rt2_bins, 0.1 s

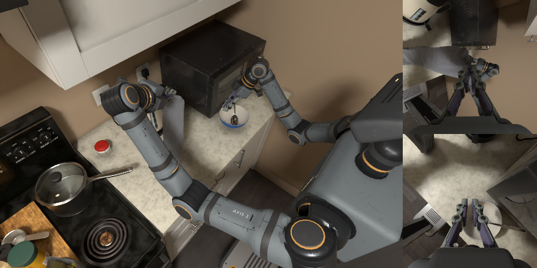R 564 -212 1081, 33 34 -88, 71 -71 0, 10. L 603 87 1324, 18 -81 -55, 0 -56 83, 3. Camera 181 463 1816, 38 -50 -78, -76 -65 4

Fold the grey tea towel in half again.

0 128 128 128 128 128 128 231 128 119 120 131 128 128 241
